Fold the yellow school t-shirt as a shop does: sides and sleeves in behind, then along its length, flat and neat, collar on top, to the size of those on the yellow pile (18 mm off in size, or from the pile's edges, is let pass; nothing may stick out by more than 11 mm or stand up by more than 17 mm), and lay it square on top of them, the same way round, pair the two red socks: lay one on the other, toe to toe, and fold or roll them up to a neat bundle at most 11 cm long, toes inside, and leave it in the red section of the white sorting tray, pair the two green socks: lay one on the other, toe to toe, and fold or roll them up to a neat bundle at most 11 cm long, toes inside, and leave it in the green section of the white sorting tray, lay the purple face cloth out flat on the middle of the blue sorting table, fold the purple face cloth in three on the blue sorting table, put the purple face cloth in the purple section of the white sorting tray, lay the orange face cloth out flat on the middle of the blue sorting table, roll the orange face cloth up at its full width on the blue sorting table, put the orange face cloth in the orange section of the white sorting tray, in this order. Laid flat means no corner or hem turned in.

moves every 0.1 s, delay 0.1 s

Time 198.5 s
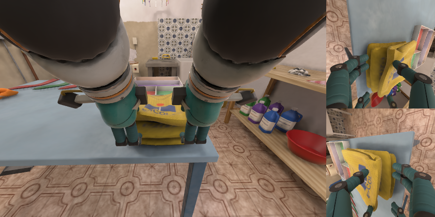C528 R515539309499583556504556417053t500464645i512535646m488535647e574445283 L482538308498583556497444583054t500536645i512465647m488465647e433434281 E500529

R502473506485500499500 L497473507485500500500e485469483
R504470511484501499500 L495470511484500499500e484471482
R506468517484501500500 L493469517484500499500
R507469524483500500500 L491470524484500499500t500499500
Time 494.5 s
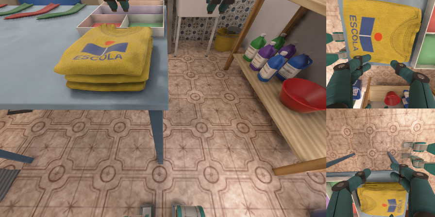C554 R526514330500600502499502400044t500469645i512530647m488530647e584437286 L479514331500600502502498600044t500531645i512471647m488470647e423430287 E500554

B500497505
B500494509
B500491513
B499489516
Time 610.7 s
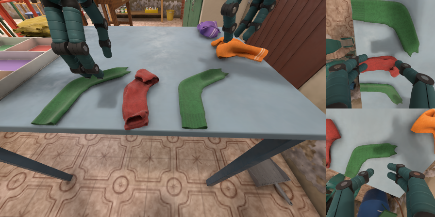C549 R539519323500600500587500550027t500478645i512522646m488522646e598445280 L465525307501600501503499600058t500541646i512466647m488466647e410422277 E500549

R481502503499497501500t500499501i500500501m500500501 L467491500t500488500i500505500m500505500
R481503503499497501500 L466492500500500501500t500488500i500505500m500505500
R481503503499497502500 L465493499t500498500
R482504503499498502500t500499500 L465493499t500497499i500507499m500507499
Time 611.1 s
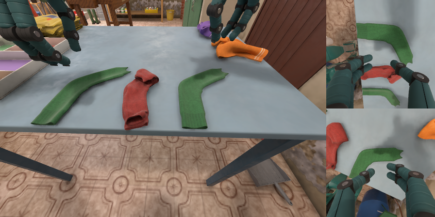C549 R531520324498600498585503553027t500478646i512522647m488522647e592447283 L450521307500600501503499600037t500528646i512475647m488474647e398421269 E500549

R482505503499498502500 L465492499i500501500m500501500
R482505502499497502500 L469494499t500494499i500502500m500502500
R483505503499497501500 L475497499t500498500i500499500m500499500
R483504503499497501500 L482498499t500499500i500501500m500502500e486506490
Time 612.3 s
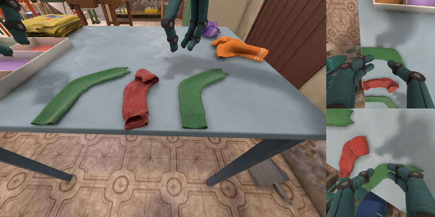C549 R510527327492599492578512562028t500477646i512522647m488522647e574454290 L432518306500600501503499600030t500524646i512477647m488478647e385423259 E500549

R484508500
R484507501499498501500
R485507502499497502500
R484508501
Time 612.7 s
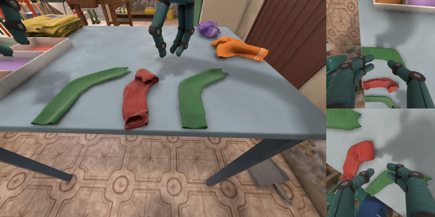C549 R503530327490599490575514565028t500477646i512522647m488522647e568458291 L432518306500600501503499600030t500524646i512477647m488478647e385423259 E500549

R483510501500499501500
R483511501
R483512501
R485513500
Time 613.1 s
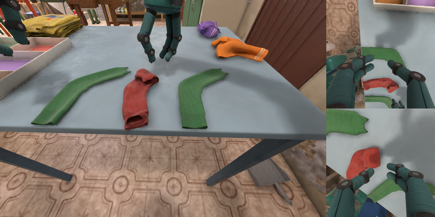C549 R496535327489599489574515566028t500477646i512522647m488522647e561461292 L432518306500600501503499600030t500524646i512477647m488478647e385423259 E500549

R489515500
R495516500
R499516500
R500515500
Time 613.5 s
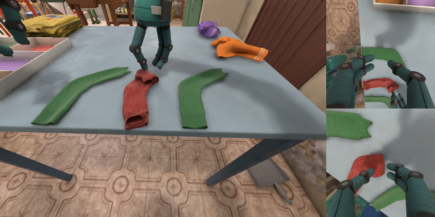C549 R492541327489599490574515566028t500477646i512522647m488522647e557466291 L432518306500600501503499600030t500524646i512477647m488478647e385423259 E500549

R499513500
R499510500
R500507500
R500504500
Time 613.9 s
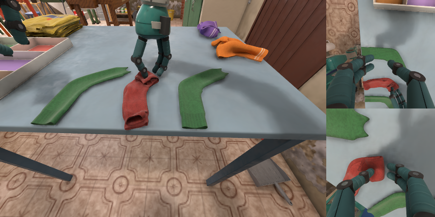C549 R492546328489599490574515566028t500477646i512522647m488522647e556468291 L432518306500600501503499600030t500524646i512477647m488478647e385423259 E500549

R500502500
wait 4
R500501500
hold
R500502500
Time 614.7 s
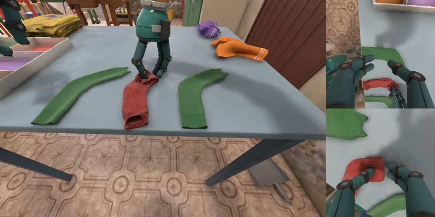C549 R492547328489599490574515566028t500477646i512522647m488522647e556469291 L432518306500600501503499600030t500524646i512477647m488478647e385423259 E500549

hold
R500502500
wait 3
Rt500500499i500500499
hold
Rm500501500
Ri500501500
Rt500502501i500499501m500499500
R499502499t500501500i500499500m500497499
Rt500504499i500496499m500495499
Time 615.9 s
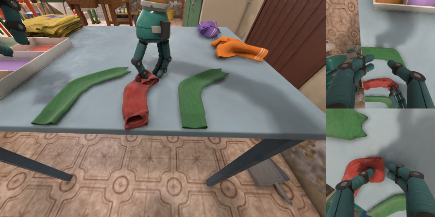C549 R491547328489599490574515566027t500477645i512521647m488521647e556469291 L432518306500600501503499600030t500524646i512477647m488478647e385423259 E500549

R499502498t500506498i500495498m500493498
R498501498t500504499i500497499m500496499
Rt500505499i500496499m500496499
R499501499i500497500
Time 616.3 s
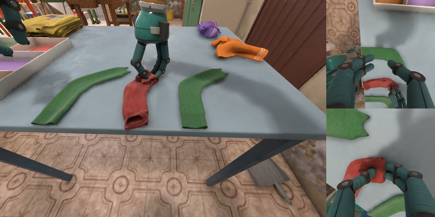C549 R491548327489599490574515566017t500482644i512517645m488515645e556469291 L432518306500600501503499600030t500524646i512477647m488478647e385423259 E500549

R499502499
R499502499t500503500i500498500m500498500
R499501499t500503500i500498500m500497500
R499502499i500498500
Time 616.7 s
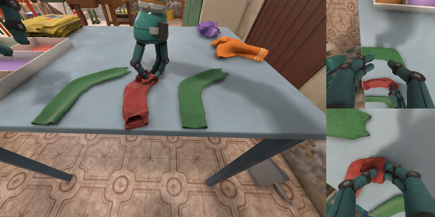C549 R490548326488599490574515566013t500484643i512515645m488513645e556469291 L432518306500600501503499600030t500524646i512477647m488478647e385423259 E500549

R499502499t500503500i500498500m500497500
R499502498i500497500
R498502498t500503500m500498500
Ri500497500m500498500
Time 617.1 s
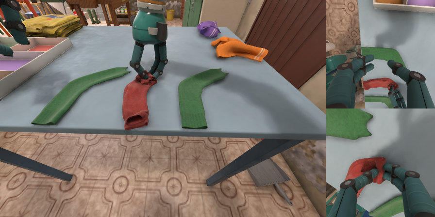C549 R489548326488599490574515566007t500487643i512512645m488511645e555469291 L432518306500600501503499600030t500524646i512477647m488478647e385423259 E500549

Rt500502500m500497500
Rt500502499i500497499
Rm500497499
Rt500503500i500497499m500497499
hold
hold
R500502500
R500502500t500503499m500497499
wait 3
R500499500501498499500
R500497499503495499500
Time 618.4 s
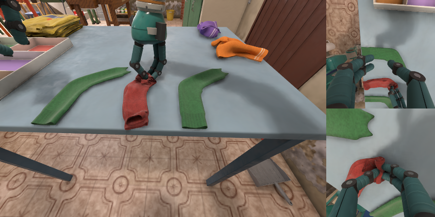C549 R489547326488599490574515566003t500489643i512510645m488509645e555469291 L432518306500600501503499600030t500524646i512477647m488478647e385423259 E500549

R500494498504492498500
R499491497505490498500
R498490496505490498500
R498491495505490498500i500497499
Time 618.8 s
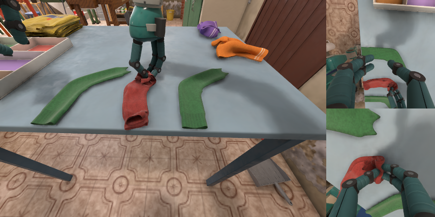C549 R489544325492600495565509575003t500489643i512510645m488509645e556465291 L432518306500600501503499600030t500524646i512477647m488478647e385423259 E500549

R497492494505490498500 L500501500
R497492494504490498500
R496493493504491498500
R496493492505491498500
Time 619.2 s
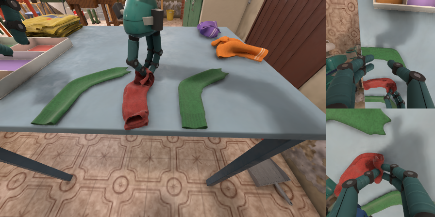C549 R488541323495600500555503583002t500489643i512509645m488508645e556462292 L432518306500600501503499600030t500524646i512477647m488478647e385423259 E500549

R495494491505490498500
R495495491504490498500
R495496492504490498500
R496497491505490498500i500498500
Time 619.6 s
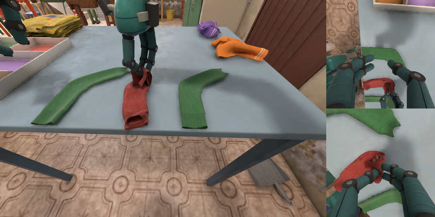C549 R486539319498600507542495590002t500489643i512509645m488508645e555458292 L432518306500600501503499600030t500524646i512477647m488478647e385423259 E500549

R496499490505490498500
R495500490505490498500t500503499
R495501490505489498500m500497499
R496503491505489498500
